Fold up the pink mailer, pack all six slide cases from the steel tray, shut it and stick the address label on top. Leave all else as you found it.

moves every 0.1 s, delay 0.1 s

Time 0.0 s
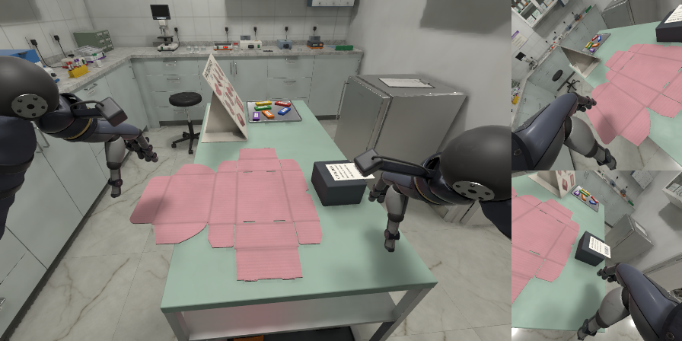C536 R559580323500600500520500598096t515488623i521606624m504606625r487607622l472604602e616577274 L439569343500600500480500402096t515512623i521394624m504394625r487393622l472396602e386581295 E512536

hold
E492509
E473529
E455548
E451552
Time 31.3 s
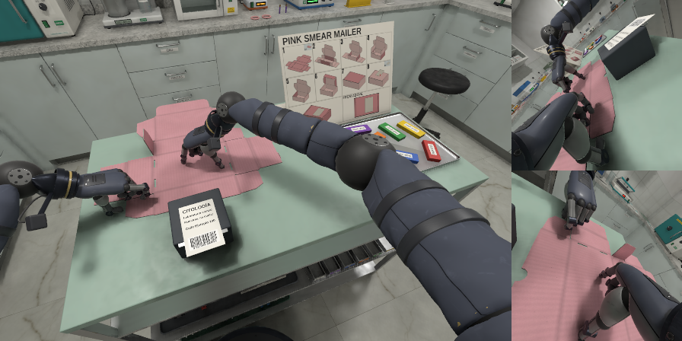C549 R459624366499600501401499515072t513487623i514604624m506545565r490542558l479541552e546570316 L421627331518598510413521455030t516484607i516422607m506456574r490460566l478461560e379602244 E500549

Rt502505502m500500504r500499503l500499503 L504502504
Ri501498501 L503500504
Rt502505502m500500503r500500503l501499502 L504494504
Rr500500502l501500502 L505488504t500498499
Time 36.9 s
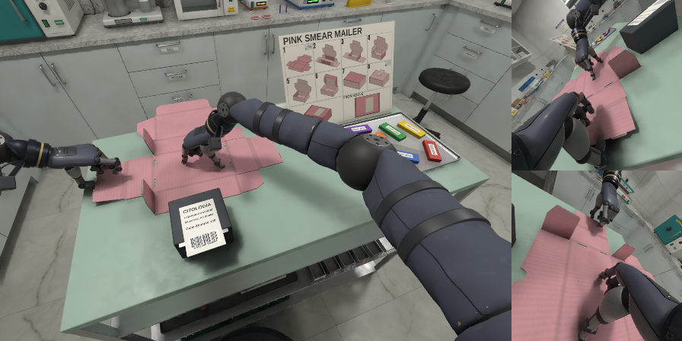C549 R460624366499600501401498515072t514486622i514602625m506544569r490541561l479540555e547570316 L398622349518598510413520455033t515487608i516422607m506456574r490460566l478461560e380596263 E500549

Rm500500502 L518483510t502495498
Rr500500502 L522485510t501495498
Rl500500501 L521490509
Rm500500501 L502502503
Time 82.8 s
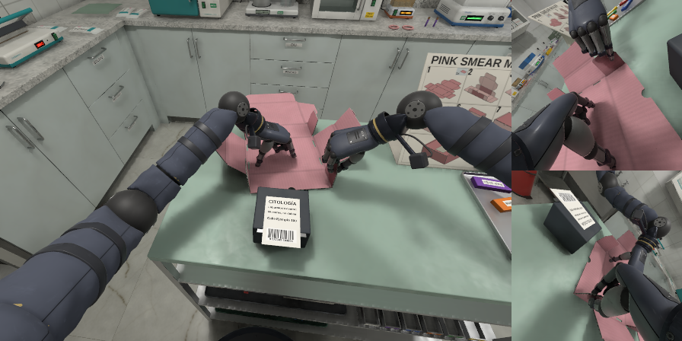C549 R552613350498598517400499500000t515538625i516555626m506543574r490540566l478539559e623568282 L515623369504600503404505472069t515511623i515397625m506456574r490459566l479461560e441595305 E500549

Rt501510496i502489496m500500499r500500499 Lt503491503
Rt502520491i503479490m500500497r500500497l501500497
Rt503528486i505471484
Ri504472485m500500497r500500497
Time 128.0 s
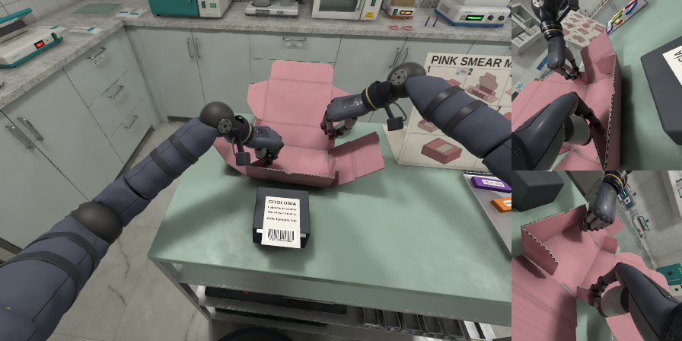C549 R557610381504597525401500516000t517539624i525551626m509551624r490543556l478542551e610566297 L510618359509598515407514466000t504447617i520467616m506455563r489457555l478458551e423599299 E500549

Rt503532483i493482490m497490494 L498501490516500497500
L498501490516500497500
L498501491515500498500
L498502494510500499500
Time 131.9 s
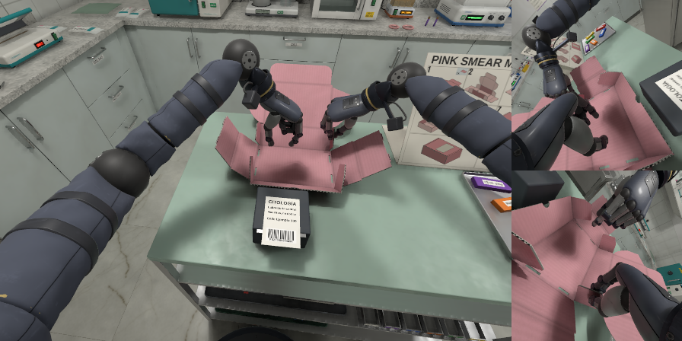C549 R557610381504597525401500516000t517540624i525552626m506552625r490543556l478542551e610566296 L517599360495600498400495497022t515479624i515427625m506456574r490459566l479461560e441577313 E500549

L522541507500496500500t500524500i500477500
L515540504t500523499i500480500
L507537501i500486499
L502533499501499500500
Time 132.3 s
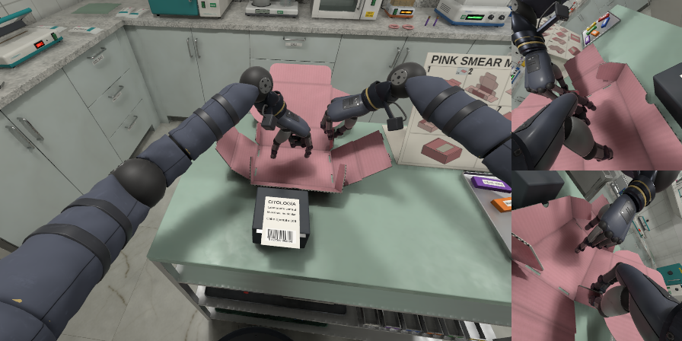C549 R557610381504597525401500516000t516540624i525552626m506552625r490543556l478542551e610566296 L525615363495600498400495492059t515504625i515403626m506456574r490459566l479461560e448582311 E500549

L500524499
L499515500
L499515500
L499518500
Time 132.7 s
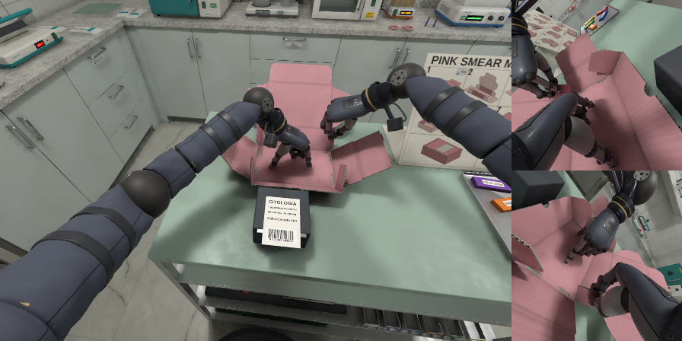C549 R557610381504597525401500516000t516540624i525552626m506552625r490543556l478542551e610566297 L526624363497600499400497491069t515510624i515397625m506456574r490459566l479461560e449587310 E500549

L499523501i501499500
L500526501498500504500
L499527500
L499527500e503502499
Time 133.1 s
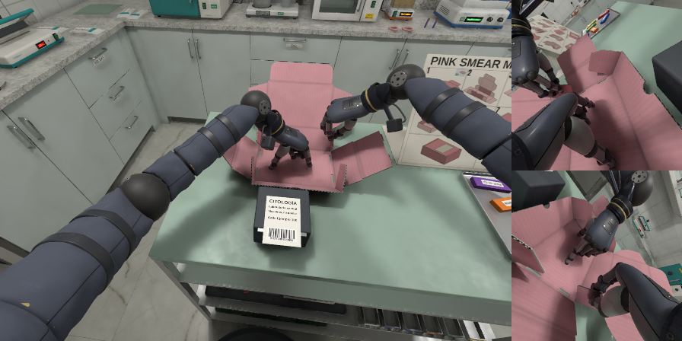C549 R557610382505597525401500516000t516540624i525552626m506552625r490543556l478542551e611567298 L527624364500600500400500492070t515512623i515397625m506456574r490459566l479461560e449588310 E500549

hold
Lt500497501i501498499
R501500502t504534482i493477488m499487493 Li501497499
R500502496500498500500t504537479i492475487m499485492 L499525500
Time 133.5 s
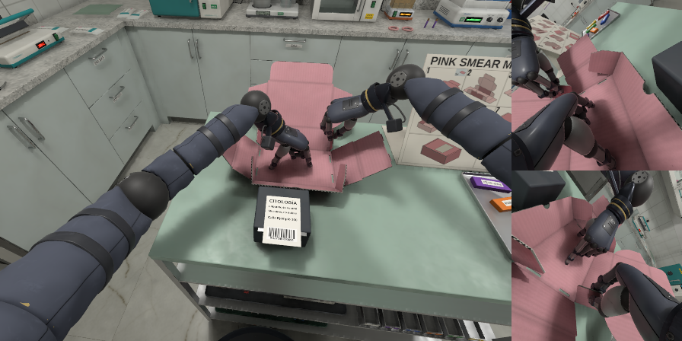C549 R557610382504597526401500516000t516540624i525552626m506552625r490543556l478542551e611567298 L527624364501600500400501492070t515512623i515398625m506456574r490459566l479461560e448588311 E500549

R500504489500496500500t504537478i492475486m498485491 L498523500t501496501i502496499
R501506484499496500500
R501509482 Lt501496501
R500512482t506538477m501487493 Lt500496501i501497499
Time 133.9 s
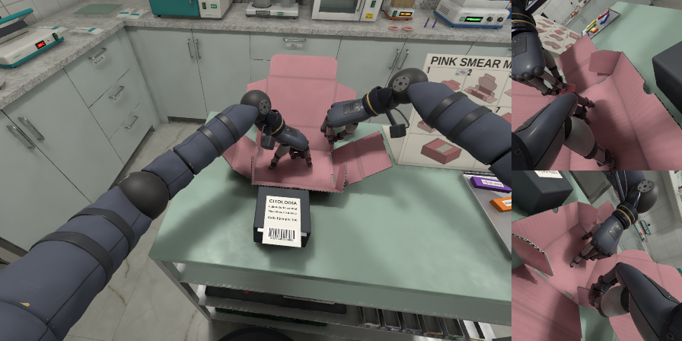C549 R557611377504596527401500512000t515540624i524552626m504551624r490543556l478542551e614567294 L526624364500600499400500491071t515512623i515396624m506456574r490459566l479461560e448587310 E500549

R500516482 Lt500495501
R500519484
R501520487
R501517492 Lt500495502
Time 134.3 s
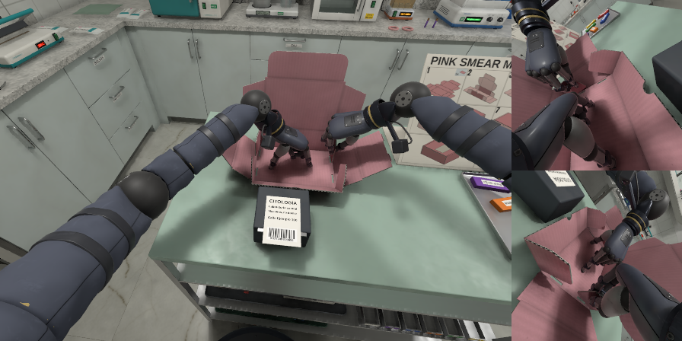C549 R556614371503596528401500512000t514539624i524551626m503550623r490543556l478542551e618569289 L526624364500600499400500491071t515512623i515396624m506456574r490459566l479461560e448587311 E500549

hold
Rt508539477i492475485m502489494 Lt500494501
hold
L500520500i502498499
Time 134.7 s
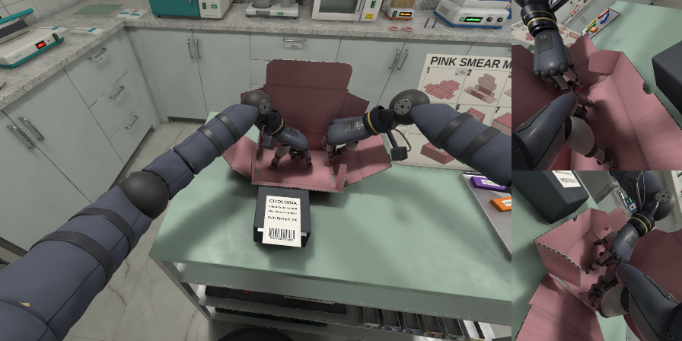C549 R556617369503596528401500512000t514539624i524551626m503550623r490543556l478542551e619570288 L526624364500600499400500491070t515511623i515396624m506456574r490459566l479461560e448587311 E500549

L501504500
Rm499489495 L502484499i502499500
L500466497499499503500t500498501
L495455494t500503500i500499499
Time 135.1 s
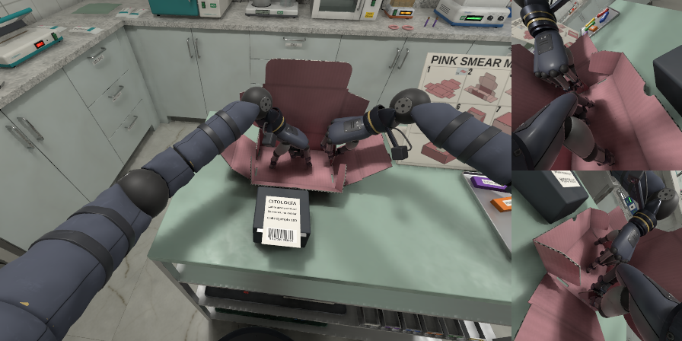C549 R556616368503596527401499512000t514539624i524551626m506551623r490543556l478542551e619570287 L526623363497600498400497491066t515507624i516396624m506456574r490459566l479461560e448586311 E500549

R501508498i492474485m503488494 L486455492500500500500t500504500i499500500
R500508499 L480457492i498501500
L476460490499500499500
Rm497490495 L476464489
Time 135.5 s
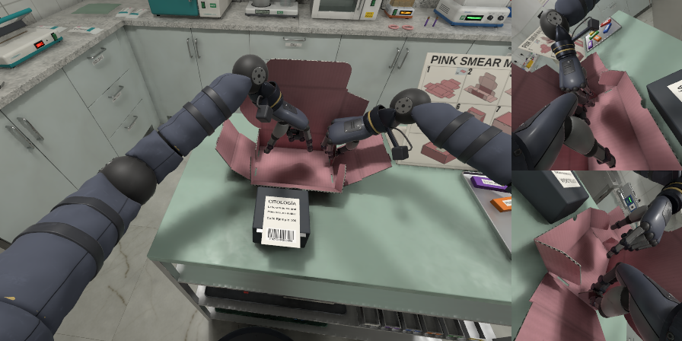C549 R556617368503596527401499512000t514540624i524551625m507551624r490543556l478542551e619570287 L522605360497600498401496491069t515510624i516395624m506456574r490459566l479461560e442580313 E500549

R500508498 L485479493500500499500
R500508498
L500500501
hold
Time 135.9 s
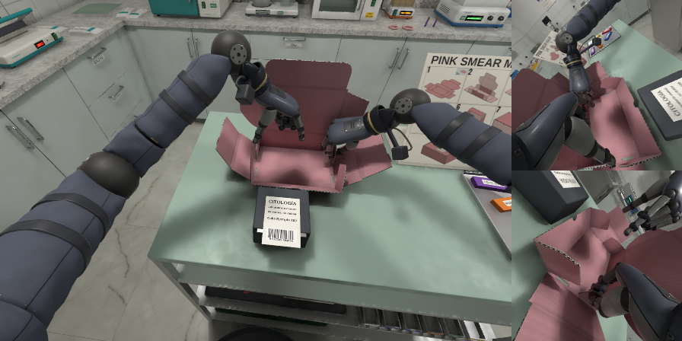C549 R556617368503596527401500512000t514540624i524551626m507551624r490543556l478542551e619570287 L514592356498600499400498490069t515510624i515396624m506456574r490459566l479461560e436578313 E500549

hold
hold
L500501501
L500502502
Rt509539477m498489494
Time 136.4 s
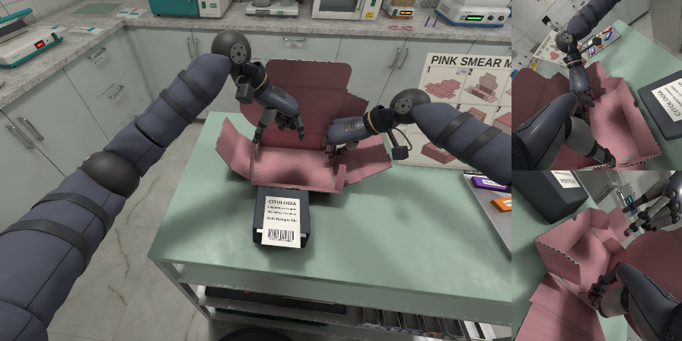C549 R556617368503596527401500512000t514540623i524551626m507551624r490543556l478542551e619570287 L514592357498600498400498490069t515510624i515396624m506456574r490459566l479461560e436578313 E500549

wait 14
Rt510539476i492473484
hold
hold
hold
hold
hold
hold
hold
L484501496500498499500t500497501i500503501e481504496
L467503493501496498500t500488501i500514501
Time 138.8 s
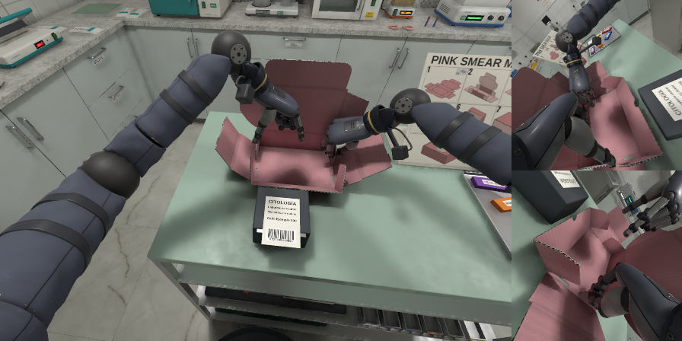C549 R556617368503596527401499512000t515540623i524551626m508551624r490543556l478542551e619570287 L514593357498600498400498490069t515510624i515396624m506456574r490459566l479461560e436578313 E500549

L459506492501496497500t500487501i500515501
R500508498 L463510493500496496500t500490500i500511500
L477521496500497498500t500492499i500511500
L490529500500499499500t500491499i500511500
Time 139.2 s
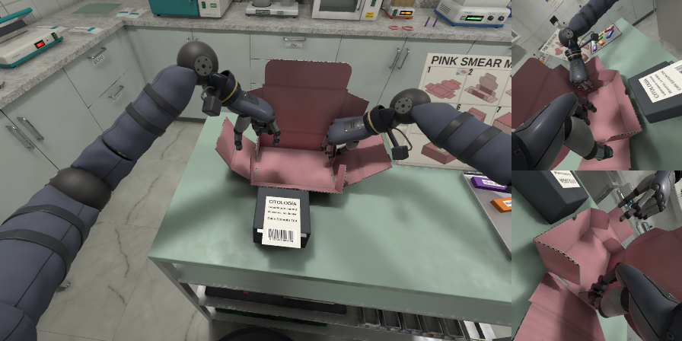C549 R556617368503596527401500512000t515540623i524551626m508551624r490543556l478542551e619570287 L500595354503600500401503484048t515497625i515412626m506456574r490459566l479461560e421584308 E500549

L498522501t500490500i500511500
Lt500489500i500512500
Rt510539477m497488494 Lt500490500i500506500
Lt500491500i500506500
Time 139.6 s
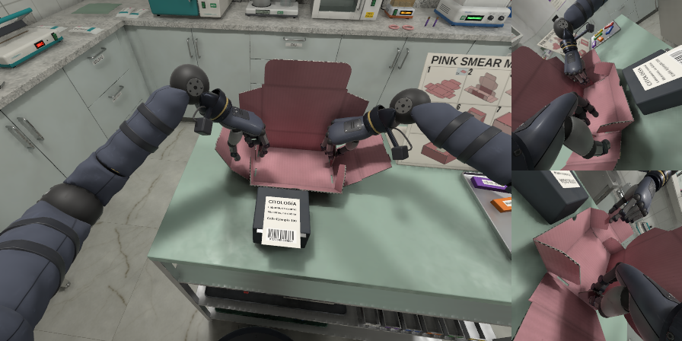C549 R556617367503596527401499512000t515540623i524551626m508552624r490543556l478542551e619570287 L497603353504600500401504484029t515485625i515426626m506456574r490459566l479461560e418589304 E500549

Lt500502500
Lt501492498i502515497m500500499r500500499l500500499
Lt500497500i500502500m500501500r500501500l500501500
Lt500496500m500500501
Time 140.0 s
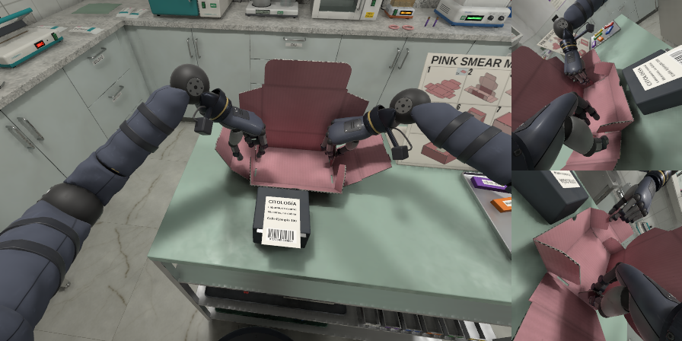C549 R556617368503596527401499512000t516540624i524551626m509551624r490543556l478542551e619570287 L497603353504600500401504484021t515480624i515432626m506456574r490459566l479461560e418588304 E500549

Lt500497500i499500500m500500501l501500500
Lt499498500i499498500
Li500498500
hold
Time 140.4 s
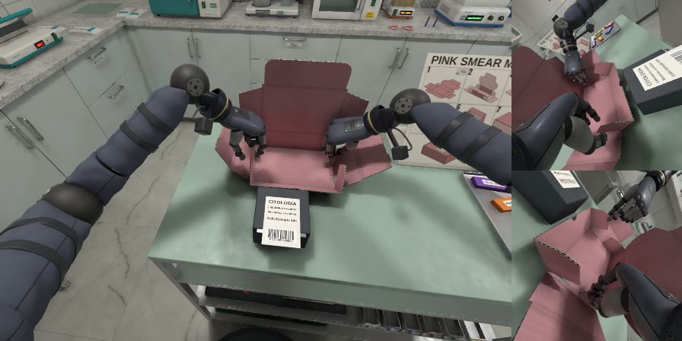C549 R556617368503596527401499512000t516540624i524551626m509551624r490543556l478542551e619570287 L497603353504600500401504484013t516474624i515436625m506456575r490460566l479461560e418588304 E500549

Rt511539476m496487493 L500504500
L500512499
L500518499
L501520500500499500500
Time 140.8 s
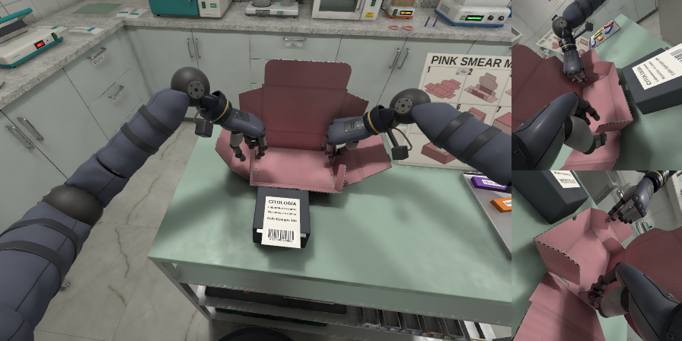C549 R556617368503596527401499512000t516540624i524551626m509551624r490543556l478542551e619570287 L497606353504600500401504484014t515473624i515433625m506456575r490460566l479461559e417590303 E500549

L501516500
hold
L500502500
hold
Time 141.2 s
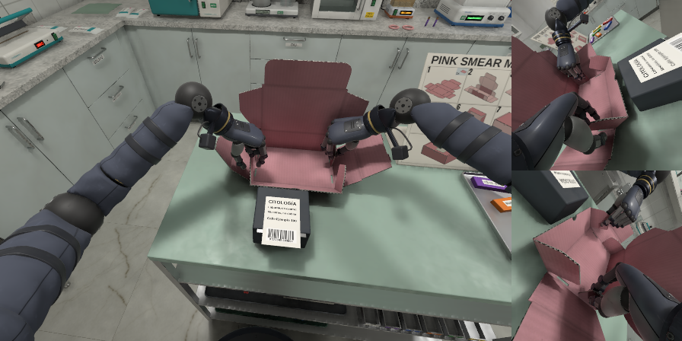C549 R556617368503596527401499512000t516540624i524551626m509551624r490543556l478542551e619570287 L497612353504600500402504483014t515473624i515433625m506456575r490460566l479461559e417593302 E500549

hold
Lt500496500i500505500
hold
Lt500496500i500505500
Lt500496500i500505500
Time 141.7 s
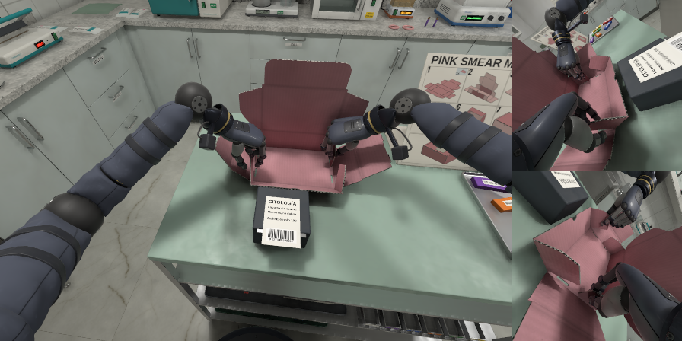C549 R556617368503596527401499512000t516540624i524551626m509551624r490543556l478542551e619570287 L497612353504600500402504483008t515470624i515437625m506456575r490460566l479461559e417593302 E500549

Li500505500
Lt500496500i501505500
Rt511539476m496486492 Lt500496500i501506500
Lt500496500i501505500
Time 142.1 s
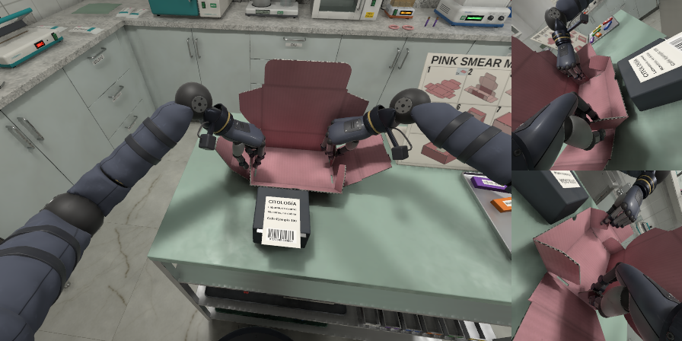C549 R556617368503596527401499512000t516540624i524551626m509551624r490543556l478542551e619570287 L497612353504600500402504483001t515466624i516443626m506456575r490460566l479461559e417593302 E500549

Lt500496500i500505499
Rm497487493 Lt500496500
Lt500499500
Lt501489496i502512496m500500498r500499499l500500499
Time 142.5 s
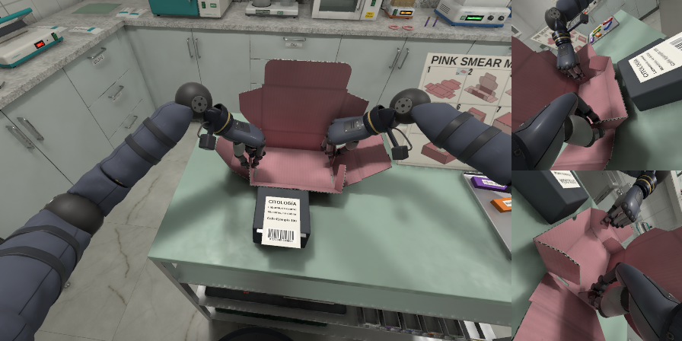C549 R556617368503596527401499512000t516540624i524551626m508551624r490543556l478542551e619570287 L497612353504600500402504483000t515463625i516447626m506456575r490460566l479461559e417593302 E500549

Rm496486492 Lt503478490i505523489m500500497r500500497l500500497
Lt504471486i506529484m500500497
Lm500500497r500500497l501500497
Rt512539476i492474484m498487493 L500503505498497501500i506528484m500500497r500500497
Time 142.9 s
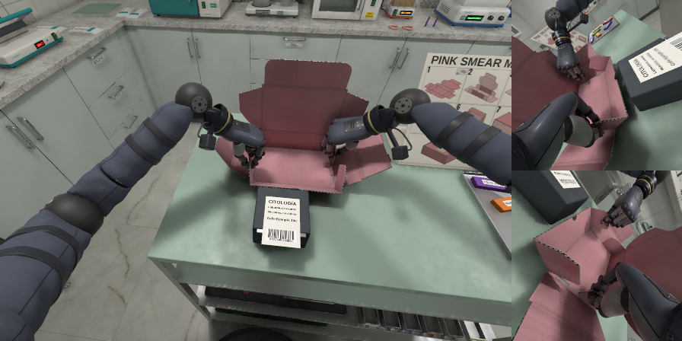C549 R556617367503596527401499512000t516540624i524551626m507551624r490543556l478542551e619570287 L497612353504600500402504483000t515461624i517449625m506456571r490460563l479461557e417593302 E500549

L501507514495491501500m500500497l501499498
Rm499489494 L502512520493488502500m500500497r500500497l500499498
Rm502491496 L502515521492488502500
Rm503492497 L502518520492490502500t505471486i506527485m500500497r500499497l500500498
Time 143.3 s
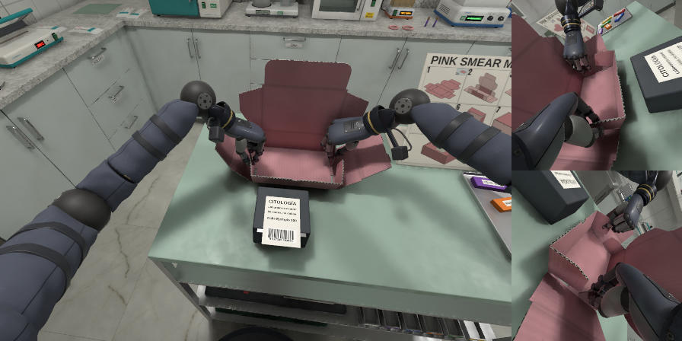C549 R556617368503596527401500512000t516540623i524551625m502551624r490543556l478542551e619570287 L498614359503600492405500470000t514461624i517450625m506456567r490460560l479460554e420592303 E500549

L501521517493494502500
Rt511538477i492473484m500488494 L501518512496498501500m500500497l500499498
L499514507
Lt506471486i506527485m500499498r500498500
